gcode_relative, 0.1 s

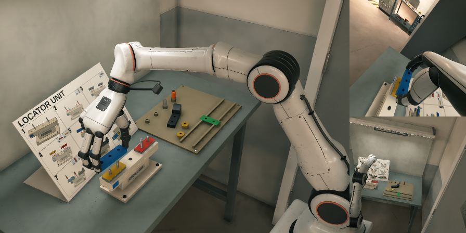R 641 247 157, 0 1 -100, -6 100 1, 102, tips 23 5 177, 34 128 178, 9 128 178, -14 61 79, -31 60 72. Camera -33 748 882, 52 -62 -58, -76 -65 0

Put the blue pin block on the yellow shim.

G91 G1 X-0.7 Y2.1 Z-2.4 A0.0 B0.0 C0.4 S86.6
